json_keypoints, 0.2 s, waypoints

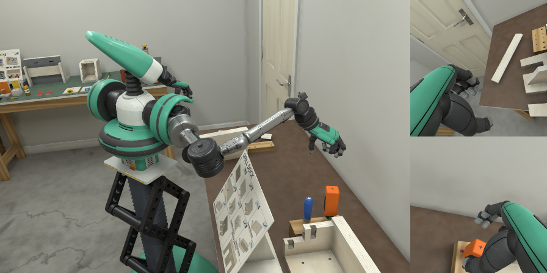R 226 -706 342, 15 8 -99, 40 -92 -1, 63, tips 15 8 125, 24 86 125, 6 86 126, -10 41 66, -22 40 59. L 404 110 304, 7 -3 -100, -97 24 -7, 47, tips 15 -16 125, 21 -78 125, 4 -78 125, -13 -79 122, -28 -80 109. Base. Camera -774 -1037 971, 66 58 -48, 62 -78 -8
{"right": {"points": [207.9, -716.0, 459.9, 209.3, -668.2, 342.3, 242.6, -744.3, 341.1], "thumb": [15.3, 7.6, 124.6], "index": [23.8, 85.6, 125.5], "middle": [6.4, 85.7, 125.6], "ring": [-9.7, 40.6, 65.5], "little": [-21.7, 39.5, 59.2]}, "left": {"points": [396.3, 112.6, 423.5, 371.8, 117.7, 301.4, 436.9, 101.5, 306.2], "thumb": [14.9, -15.6, 124.8], "index": [21.1, -77.8, 125.5], "middle": [4.3, -78.1, 125.5], "ring": [-13.0, -78.6, 121.9], "little": [-27.8, -80.1, 108.9]}, "base": [0.0, 0.0, 0.000]}

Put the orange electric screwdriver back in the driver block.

{"done": true}
